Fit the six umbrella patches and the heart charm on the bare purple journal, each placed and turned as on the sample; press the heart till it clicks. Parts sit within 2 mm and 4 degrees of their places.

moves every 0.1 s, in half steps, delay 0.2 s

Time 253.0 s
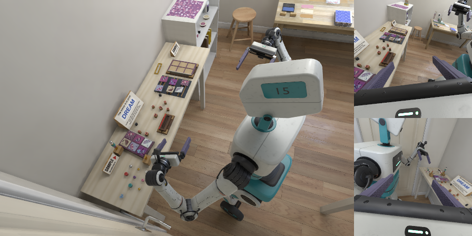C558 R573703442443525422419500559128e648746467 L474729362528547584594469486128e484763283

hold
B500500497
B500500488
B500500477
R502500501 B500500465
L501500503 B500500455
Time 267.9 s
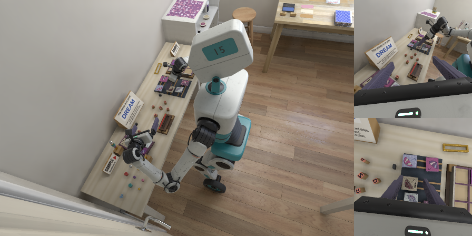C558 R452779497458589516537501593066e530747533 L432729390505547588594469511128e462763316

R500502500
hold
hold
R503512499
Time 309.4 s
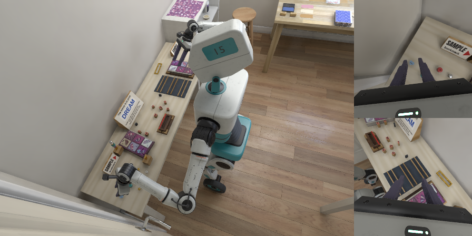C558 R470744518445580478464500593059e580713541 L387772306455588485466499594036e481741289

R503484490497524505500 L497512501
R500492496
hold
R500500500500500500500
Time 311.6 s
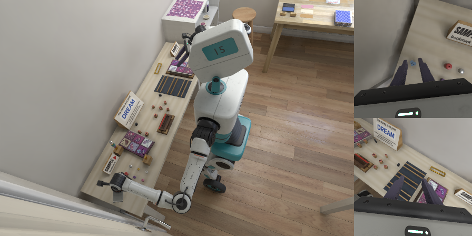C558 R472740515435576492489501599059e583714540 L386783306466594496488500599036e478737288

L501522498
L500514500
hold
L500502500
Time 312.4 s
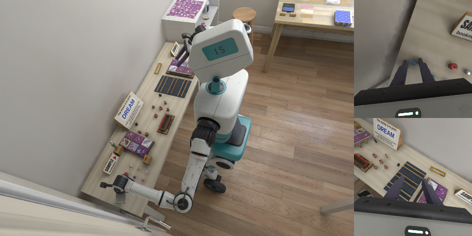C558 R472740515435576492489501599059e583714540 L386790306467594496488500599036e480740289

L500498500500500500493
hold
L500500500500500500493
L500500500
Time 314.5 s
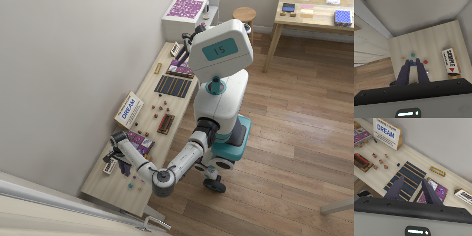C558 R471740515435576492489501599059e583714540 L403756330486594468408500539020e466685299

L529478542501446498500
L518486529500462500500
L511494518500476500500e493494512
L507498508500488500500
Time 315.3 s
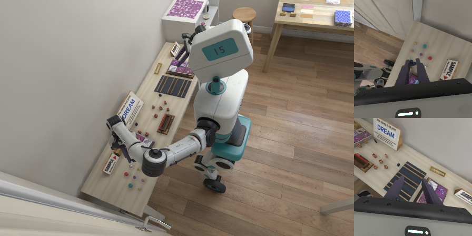C558 R472740515435576492489501599059e583714540 L413749343506594466402500481020e460673313

B500500492
B500500485
B500500478
R502500501 B500500471
L499500502 B500500464
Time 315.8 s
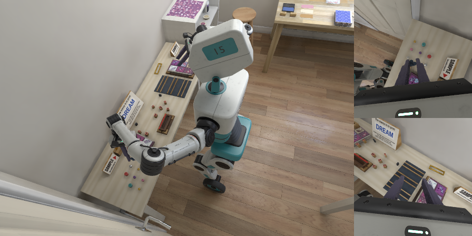C558 R475740517435576494492501600059e589714538 L410749348505594466401500484020e456673316

B500500458
B500500452
B500500447
B500500441
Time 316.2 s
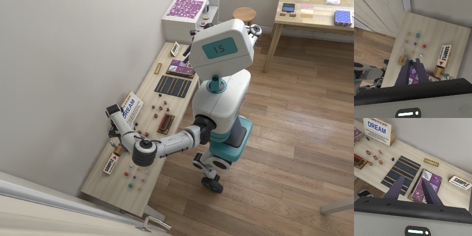C558 R486740523435576501502501600059e600714534 L405749361502594466400500493020e448673325

R502500501 B500500437
L499500502 B500500432
B500500428
B500500425
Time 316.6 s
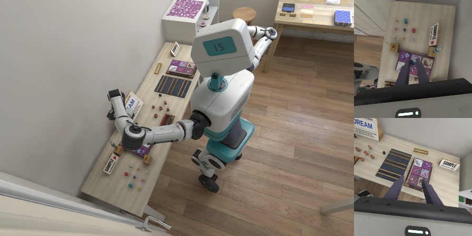C558 R511740532436576514522501598059e628714517 L399749390495594466401500514020e432673349

B500500423
B500500420
L500500500503500499500 B500500418
B500500416
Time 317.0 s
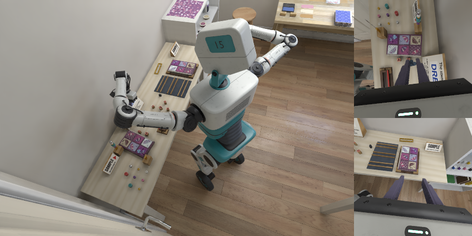C558 R536740536440576526541501591059e645714501 L398749419488594467406500533020e423673369

B500500416
B500500416
B500500417
B500500418
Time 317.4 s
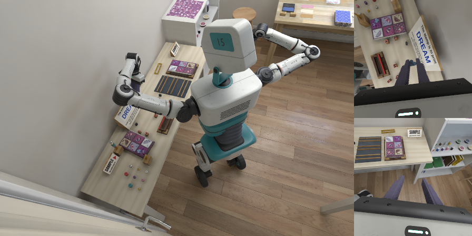C558 R573740533450576542565501576059e670714464 L407749460480594473419500558020e417673408

B500500420
B500500422
B500500424
B500500428
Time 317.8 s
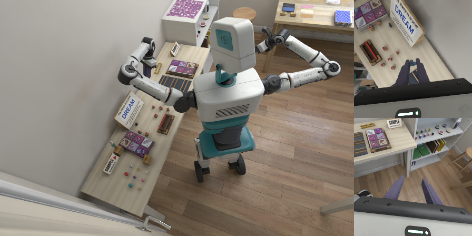C558 R600740523460576552580501560059e678714440 L422749488475594478434500575020e420673432

B500500432
B500500436
B500500441
B500500446
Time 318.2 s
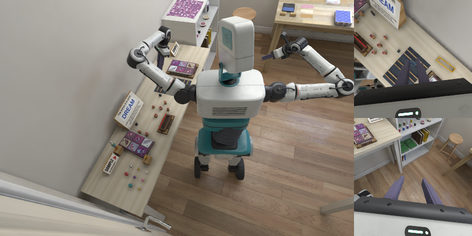C558 R627740506474576560592501538059e682714402 L445749515470594485454500589020e431673464

B500500452
L498500499 B500500458
B500500464
R497500501 B500500470
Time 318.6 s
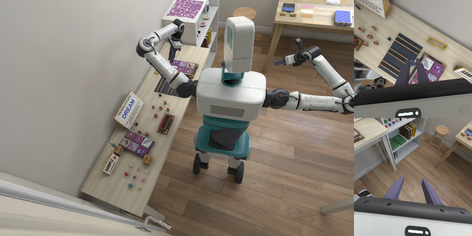C558 R640740493483576563597501525059e680714386 L462749528468594489467500594020e438673477

B500500477
L498500499 B500500484
R499500502 B500500491
hold
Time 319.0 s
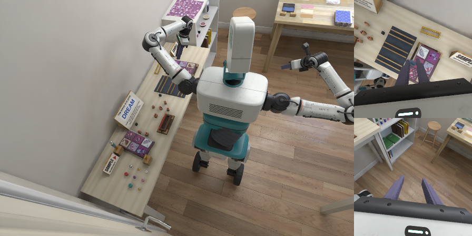C558 R648740483490576565599501515059e677714372 L474749536467594492477500597020e446673487

hold
L497506510500498500500
L493516521500496500500
L487534539500494500500
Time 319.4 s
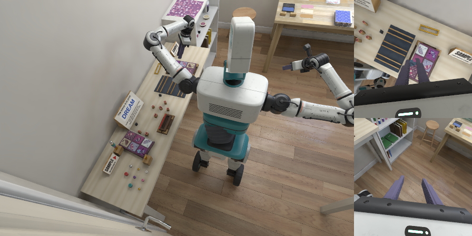C558 R648740482490576565599501514059e677714371 L475749536467594493478500597020e446673488

L483552555500492500500
L479568569502490501500
L479576573502488501500
L480578567503490499500
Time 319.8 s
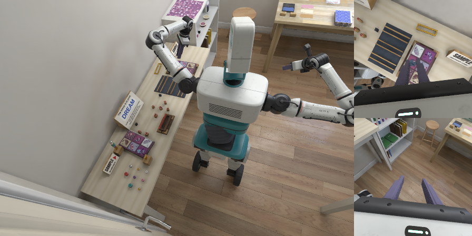C558 R648740482490576565599501514059e677714371 L472758546468594490472501596020e451677495

L483572557503492499500
L489558540503494499500
L493542524503496499500
L497526510e499516506
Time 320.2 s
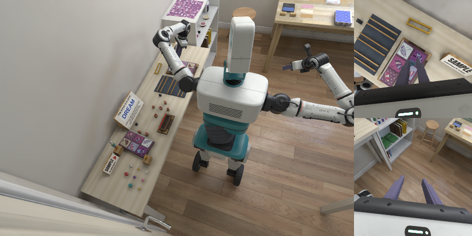C558 R648740482490576565599501514059e677714371 L468774559468594487465501594020e459685505

L498514503e496510502
L500508500e499504502
Le502500501
L500500500
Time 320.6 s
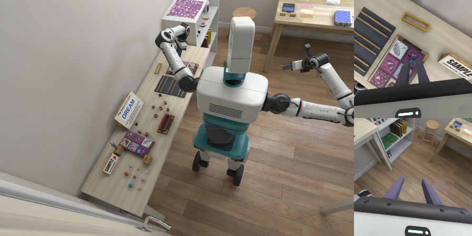C558 R648740482490576565599501514059e677714371 L467779561469594488464500593020e459688506

hold
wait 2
L498504499
L499510497
L499510497
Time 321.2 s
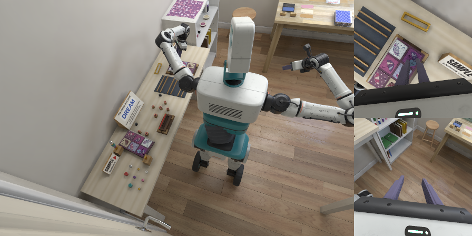C558 R648740482490576565599501514059e677714371 L467779561469594488464500593020e459688506

L500506500
L500506500
L500506500
L500506500
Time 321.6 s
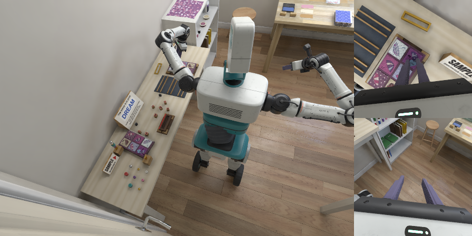C558 R648740482490576565599501514059e677714371 L467781561469594488464500593020e459688506

L499504502
L499504502
hold
L500504500
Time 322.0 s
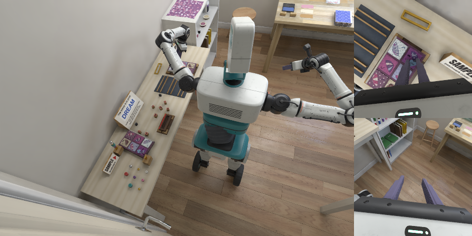C558 R648740482490576565599501514059e677714371 L467782561469594488464500593020e459689506

hold
hold
L500500500
L498498499500500500515
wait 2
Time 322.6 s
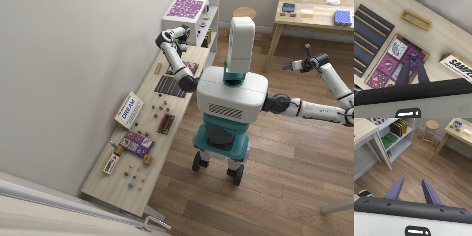C558 R648740482490576564599501514059e677714371 L467782561469594488464499593020e459688506

L499498502
hold
hold
L501498498
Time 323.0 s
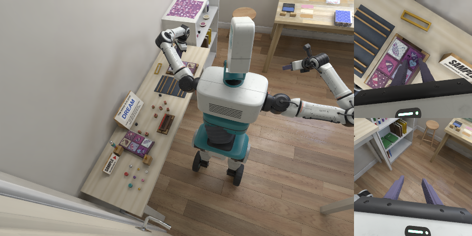C558 R648740482490576565599501514059e677714371 L467782561469594488463500593035e459688506

L501486498500504500500
L502472497500508500500
L508460491499524502500e481480480
L511454481499544502540
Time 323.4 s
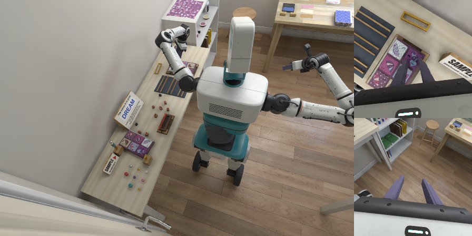C558 R648740482490576564599501514059e677714371 L467780561469594489465499594035e459688506

L516454477499560502540
L519460474499570502540
L520468472499574502540
L519474471499574502540
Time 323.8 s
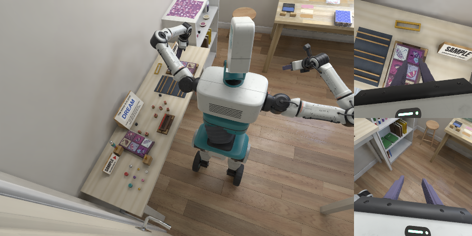C558 R648740482490576565599501514059e677714371 L470769556466594504508499600048e451681497

L516476472501574503540e442510453
L515476474501574503540e437524453
L516476477499568502500
L515478478499558502500
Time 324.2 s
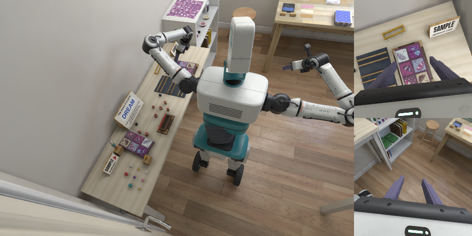C558 R648740482490576565599501514059e677714371 L474764551470593521555499583119e442681489

L511482485500540500500
L505486491500522500500
L502490497
L501496498500502500500
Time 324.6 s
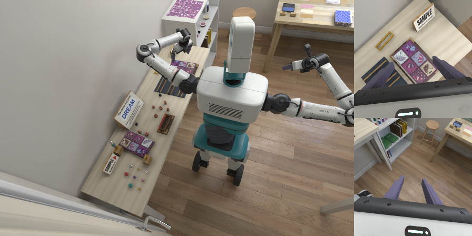C558 R648740482490576565599501514059e677714371 L476759547480593531582499557128e431687481

hold
hold
hold
hold
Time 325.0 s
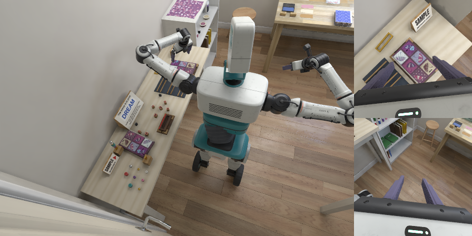C558 R648740482490576565599501514059e677714371 L476759546480593532584499554128e430688480

hold
hold
hold
hold
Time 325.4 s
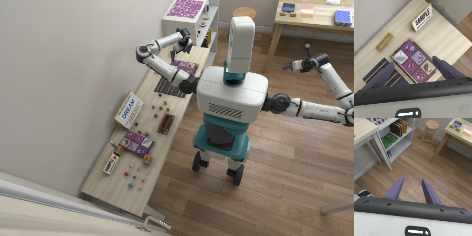C558 R648740482490576565599501514059e677714371 L476759546480593532584499555128e430688480

hold
hold
hold
hold
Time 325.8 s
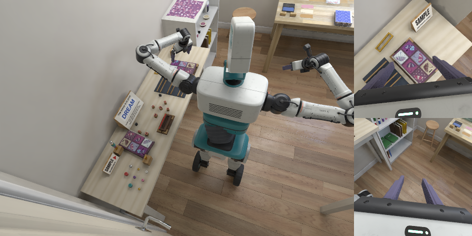C558 R648740482490576565599501514059e677714371 L476759546480593532584499555128e430688480

done
